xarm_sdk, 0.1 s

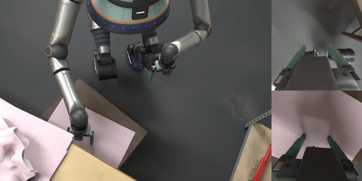R 540 -355 455, 17 -7 -98, -37 -93 0, 80. L 346 67 535, 0 0 -100, 0 -100 0, 80. Camera 817 -319 1629, -36 21 -91, 28 95 11
right.set_servo_cartesian([540.5, -355.0, 454.9, 179.9, -10.7, -21.6])
right.set_gripper_position(849)
left.set_servo_cartesian([346.2, 67.1, 535.1, 180.0, 0.0, 0.0])
left.set_gripper_position(850)

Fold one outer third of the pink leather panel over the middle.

right.set_servo_cartesian([518.0, -341.4, 448.9, 179.6, -9.8, -15.5])
right.set_gripper_position(850)
left.set_servo_cartesian([346.4, 66.9, 535.1, 180.0, 0.0, 0.0])
